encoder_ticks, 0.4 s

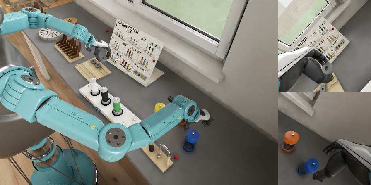R joints 49 66 -45 68 58 -52 26, 534 -586 192, 0 0 -100, 91 -42 -1, 78, tips 15 1 124, 23 93 125, 7 93 126. L joints 79 28 -90 96 41 -69 70, 542 82 197, 0 1 -100, -99 13 0, 39, tips 15 -18 124, 24 -72 126, 6 -72 125. Torso joints 383. Base. Camera 2 -773 948, 48 49 -73, 71 -70 0
2601,2801,1537,2822,2711,1460,2349,78,15,1,124,23,93,125,7,93,126,2941,2366,1025,3144,2511,1262,2840,39,15,-18,124,24,-72,126,6,-72,125,383,0,0,2048

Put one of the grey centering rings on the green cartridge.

2601,2800,1537,2821,2711,1461,2349,77,15,0,124,23,93,125,7,93,126,2936,2249,1013,3158,2484,1193,2900,23,15,-26,123,24,-69,126,6,-68,124,383,0,0,2048
